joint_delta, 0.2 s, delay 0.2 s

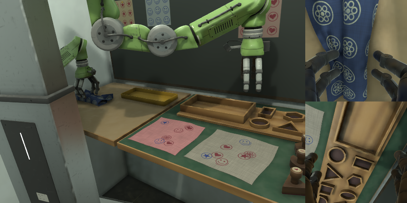R joints 70 1 64 47 121 146 48, 240 -639 147, 0 0 -100, 100 6 0, 126, tips 18 -74 147, 18 74 147, -18 74 147, -18 -74 147. L joints -11 -27 35 104 120 147 113, 354 144 43, -1 0 -100, -95 32 1, 58, tips 19 37 147, 18 -37 147, -18 -36 147, -18 37 147. Torso joints 718. Base. Camera -592 -600 398, 87 35 -35, 34 -94 -10

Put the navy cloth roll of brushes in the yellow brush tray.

Rm500500500r500500500 L500527433504560423559501t500500500i500500500m500500500r500500500 B500500500
